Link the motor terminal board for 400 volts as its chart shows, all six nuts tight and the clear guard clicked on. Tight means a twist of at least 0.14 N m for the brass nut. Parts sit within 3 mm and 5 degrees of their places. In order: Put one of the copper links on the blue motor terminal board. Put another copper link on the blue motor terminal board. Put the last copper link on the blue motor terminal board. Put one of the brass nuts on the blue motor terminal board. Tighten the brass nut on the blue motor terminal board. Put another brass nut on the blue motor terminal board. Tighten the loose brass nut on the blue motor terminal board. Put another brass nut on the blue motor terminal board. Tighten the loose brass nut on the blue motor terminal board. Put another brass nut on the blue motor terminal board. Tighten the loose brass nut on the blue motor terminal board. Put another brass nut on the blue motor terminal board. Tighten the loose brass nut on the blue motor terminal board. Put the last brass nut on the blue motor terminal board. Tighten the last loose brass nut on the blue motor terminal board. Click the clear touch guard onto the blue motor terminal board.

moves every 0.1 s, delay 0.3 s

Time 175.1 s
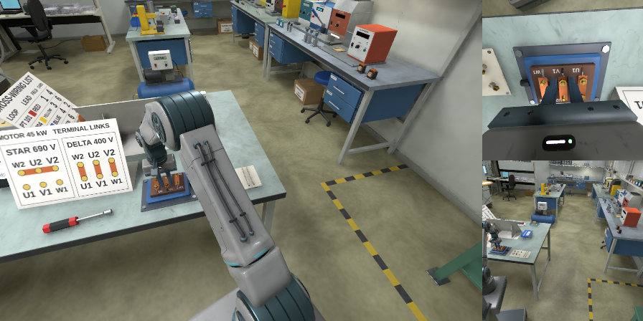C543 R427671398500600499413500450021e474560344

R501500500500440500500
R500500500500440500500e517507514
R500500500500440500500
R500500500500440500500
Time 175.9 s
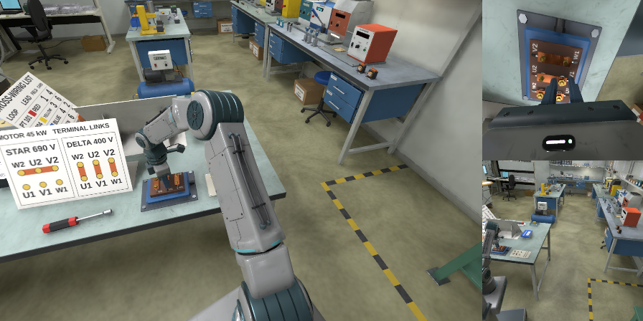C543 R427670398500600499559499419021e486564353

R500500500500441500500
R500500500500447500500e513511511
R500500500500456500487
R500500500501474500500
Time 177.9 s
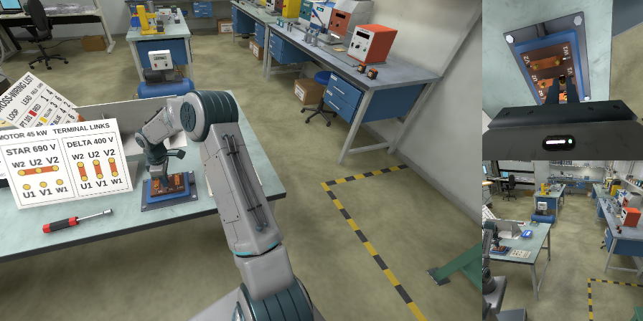C543 R426671398500600500490500400012e481562350

R502501499499560499500
R502501498499560499500
R502501498499560500500
R502501498500560500500
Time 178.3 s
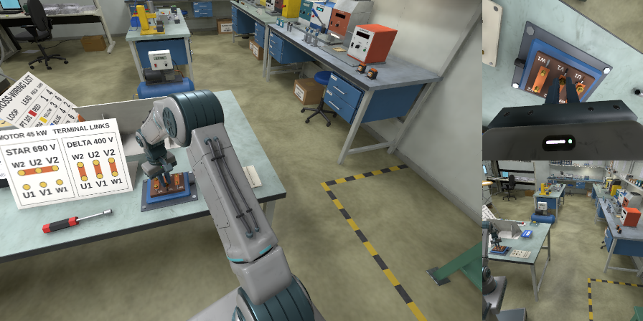C543 R426671398500600500423499436012e477561346

R502501498499560500500
R501501498499560500500
R501501498499560500500
R501501498499560499500
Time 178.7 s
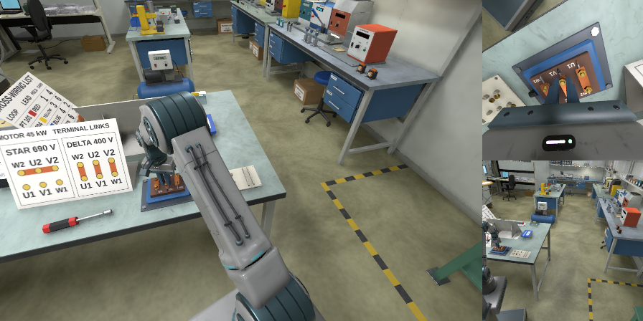C543 R427671399500600500402500520012e469560341

R501501499499559499500
R501501499500553500500
R500501499500544500500
R500501499500526500500
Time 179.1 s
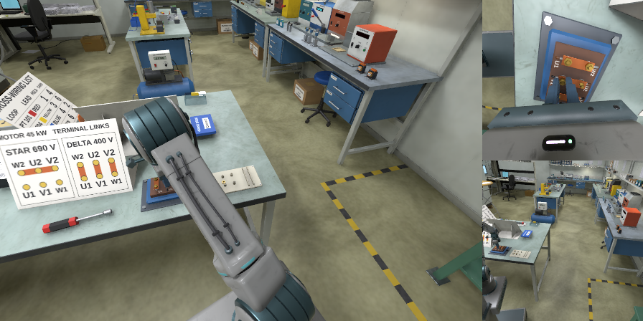C543 R427671399500600499465501593012e461561335

hold
hold
hold
R500501500500500500514
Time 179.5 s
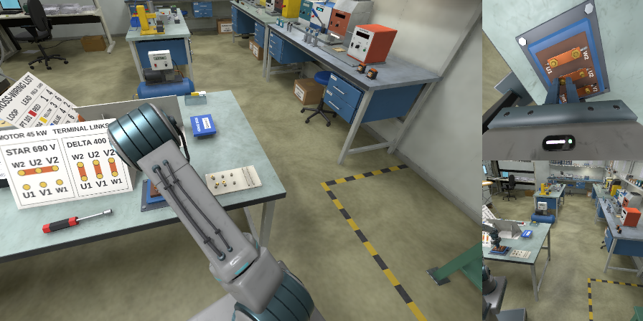C543 R427671399500600500506500600012e457562332

R500501500500500500509
hold
hold
R501500500500486500500
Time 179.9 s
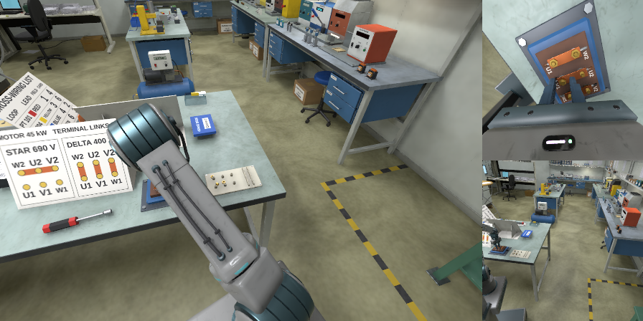C543 R427671398500600500506500600021e457562332

R500500500500463499500
R500499500500447500500
R500499500500441500500
R501499500500440500500e519496514
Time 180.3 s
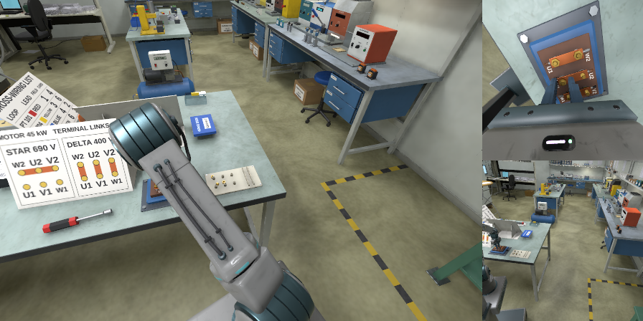C543 R427671398500600500491500600021e458562333

R500500500500441500500
R500500500500441500500
R500500499500441500500
R500500500500441500500
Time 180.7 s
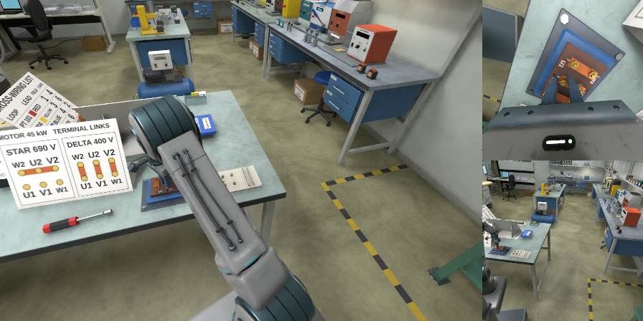C543 R427671398500600500418501557021e465560338

R500500500500440500500
R500500500500440499500
R500500500500441499500
R500500500500441500500
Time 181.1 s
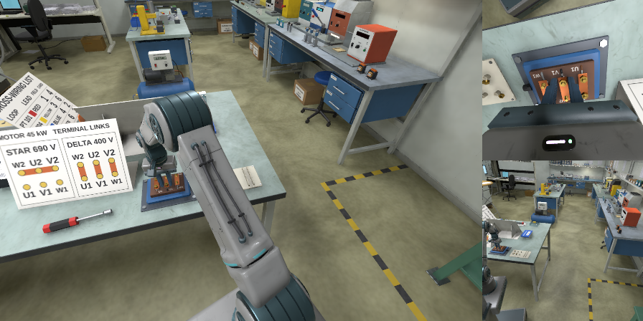C543 R427671398500600499407500462021e473560344

R500500500500441500500
R500500500500441500500
R500500500500441500500e518507514
R500500500500441500500
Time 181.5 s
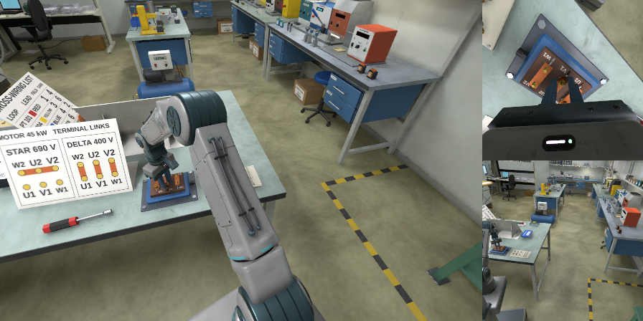C543 R427671398500600499460500408021e478561347

R501500500500441500500
R500499500500447500500
R500500500500460500500
R500500500500475500487
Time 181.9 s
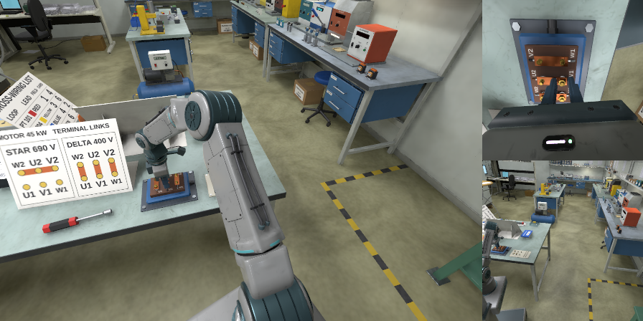C543 R426671398500600499546499411021e485564353

R500500500500489500500
hold
hold
R501500499500514500500
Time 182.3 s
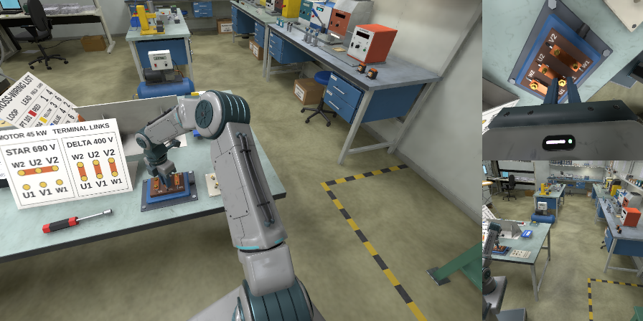C543 R426671398500600499584500446012e489566356

R501500499500537500495
R501500499500554500500
R501500499500560500500
R501500499500561500500
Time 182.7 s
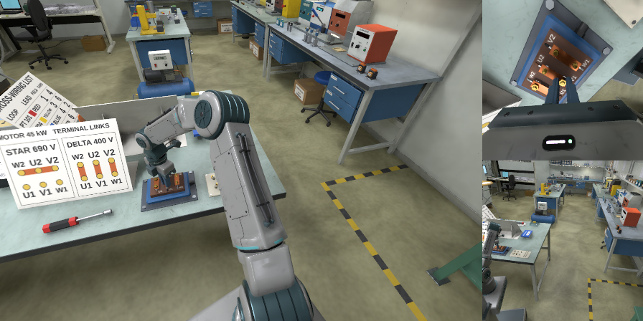C543 R426671398500600499576500435012e489566356

R501500499499561500500
R501500499499561500500
R501500499499561500500
R501500499500561500500
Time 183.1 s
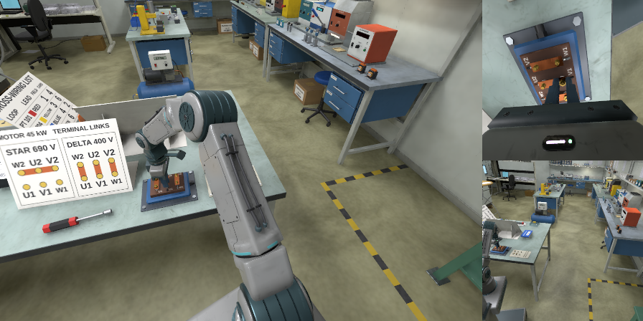C543 R427671398500600500500500400012e483562351

R501500499500561499500
R501500499499561499500
R501500499499561500500
R501500500500561500500
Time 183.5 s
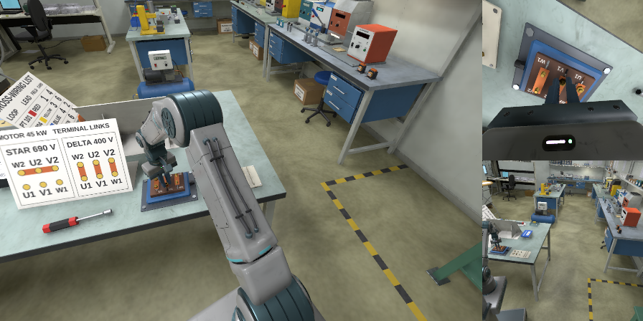C543 R427671398500600500422500437012e476560346

R501501500500561500500e487500490
R501501500500561500500
R501501500500560500500
R501501500500560500500
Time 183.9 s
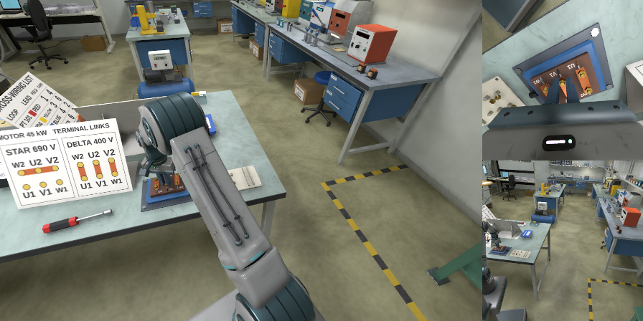C543 R427671398500600499402500521012e469560341

R502501499500560500500
R502501499500555500500
R502501499500546500500
R502501499500536500500
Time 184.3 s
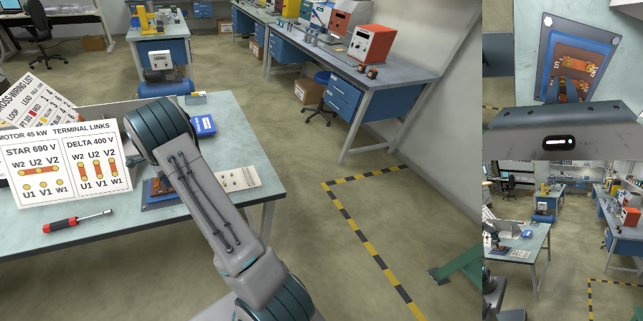C543 R427671398500600500455500589012e463561336

R502501499500528499500
R502501499499522499500
R501501499499517500500
R501501500500511500500
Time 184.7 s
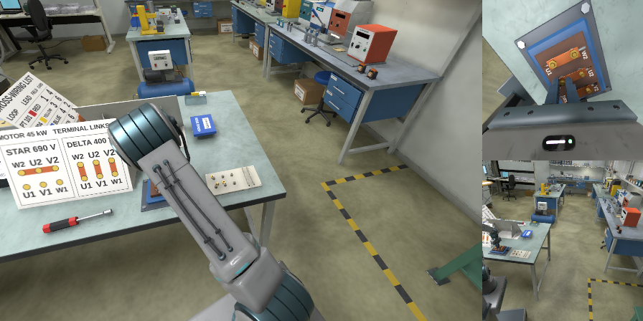C543 R427671399500600500515500599012e458562332

hold
R501501500500503499500
hold
R501501500500501500500
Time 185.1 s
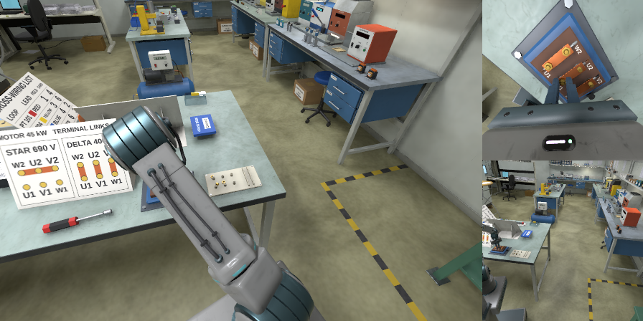C543 R427671399500600500534500594013e456563331

R501501500500501500514
R501501500500501500508
R500500500
hold
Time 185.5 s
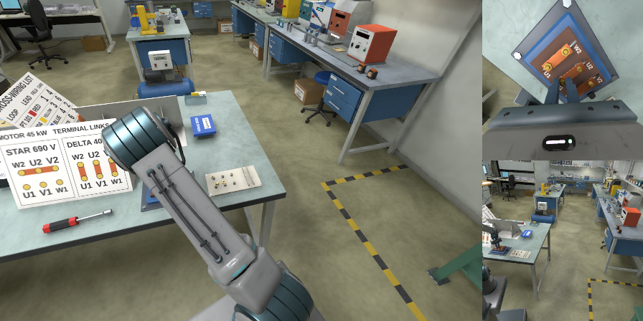C543 R427671399500600500535500594014e455563331

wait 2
R500497500
R500493500500499500500
R503488502500496500500
R507485504500490500500
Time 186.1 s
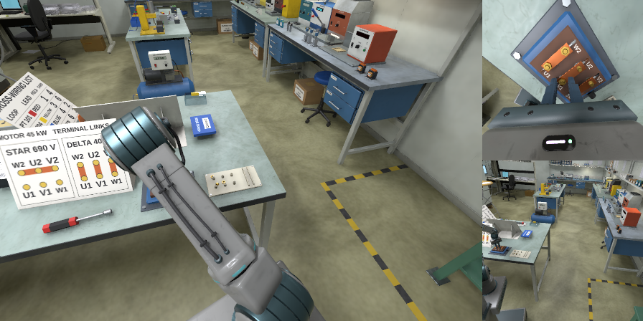C543 R427671398501600500536500593021e455563331

R516486509500478500500
R525490513500466500500
R533494517500457500500
R536496519500452500505
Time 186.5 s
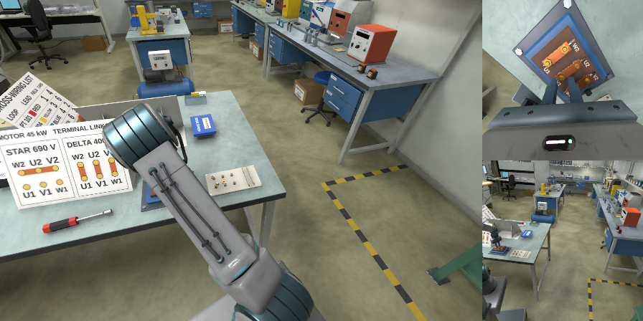C543 R429667399501600500529500596021e457560331

R536500520500450500500
R535504520500449500500
R534510519500449499497
R534514518500449499500
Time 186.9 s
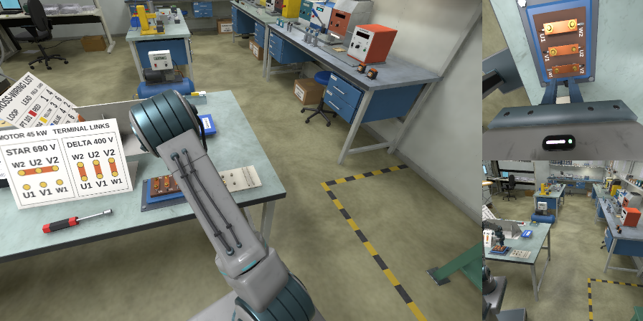C543 R441664406500600500470500595023e468557337

R533517517500449500500
R532518517500450500500
R527518514500451500500
R519516511500455500500
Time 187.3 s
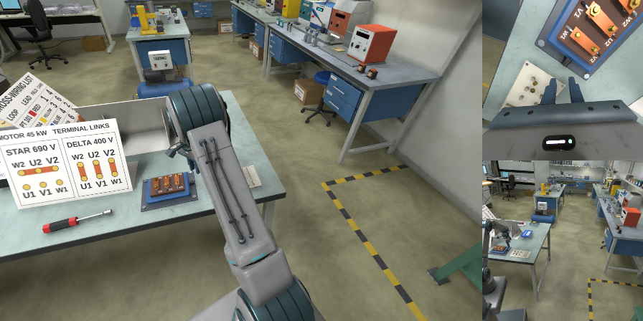C543 R458668414501600499408501540023e484559348

R511512506500466500500
R504508502500478500500
R500504500500489500500
hold
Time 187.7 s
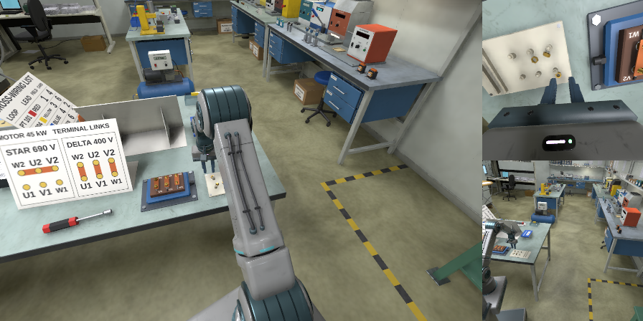C543 R467675419500600499402500479023e491562354

hold
hold
R500502500
R501505500
